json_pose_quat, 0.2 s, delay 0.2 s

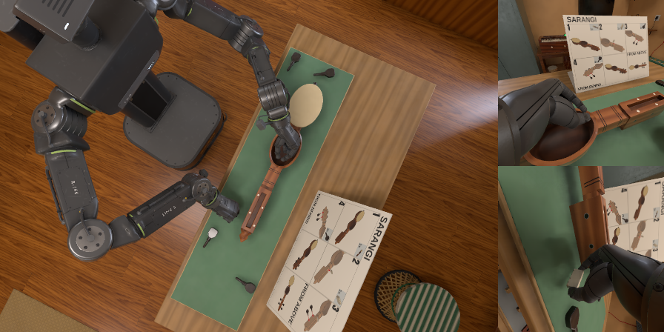R 544 -199 38, 17 -48 -86, 90 43 -6, 19, tips 12 17 104, 13 60 105, 5 37 54, -8 33 49, -18 33 45. L 588 48 123, 8 -64 -76, -99 -13 0, 0, tips 13 -32 104, 14 -47 105, 5 -37 63, -8 -34 55, -18 -33 50. Base. Camera 578 -95 1095, -6 7 -100, 84 55 -1
{"right": {"position": [0.544, -0.199, 0.038], "rotation": [0.209, 0.509, 0.818, -0.165], "gripper": 0.019, "thumb": [0.012, 0.017, 0.104], "index": [0.013, 0.060, 0.105], "middle": [0.005, 0.037, 0.054], "ring": [-0.008, 0.033, 0.049], "little": [-0.018, 0.033, 0.045]}, "left": {"position": [0.588, 0.048, 0.123], "rotation": [0.226, 0.708, -0.617, 0.257], "gripper": 0.000, "thumb": [0.013, -0.032, 0.104], "index": [0.014, -0.047, 0.105], "middle": [0.005, -0.037, 0.063], "ring": [-0.008, -0.034, 0.055], "little": [-0.018, -0.033, 0.050]}, "base": [0.000, 0.000, 0.000]}

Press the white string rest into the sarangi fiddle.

{"right": {"position": [0.537, -0.203, 0.040], "rotation": [-0.033, 0.482, 0.874, -0.040], "gripper": 0.004, "thumb": [0.014, 0.031, 0.101], "index": [0.015, 0.046, 0.102], "middle": [0.005, 0.038, 0.053], "ring": [-0.008, 0.035, 0.047], "little": [-0.018, 0.034, 0.044]}, "left": {"index": [0.013, -0.047, 0.105]}}
